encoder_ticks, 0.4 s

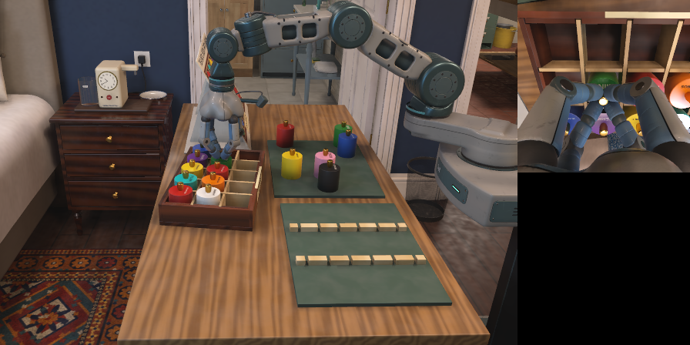R joints 36 -40 53 53 -1 73 -32, 712 -58 86, 1 1 -100, 79 61 1, 9, tips 0 -15 156, 13 0 156, 0 13 156, -14 0 156. Torso joints 592. Base. Camera 684 1111 585, -5 -90 -43, -100 4 2
2457,1594,2651,2656,2032,2878,1680,9,0,-15,156,13,0,156,0,13,156,-14,0,156,592,0,0,2048

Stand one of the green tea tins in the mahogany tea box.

2457,1594,2651,2656,2032,2878,1680,30,0,-27,157,26,0,157,0,26,157,-27,0,157,592,0,0,2048
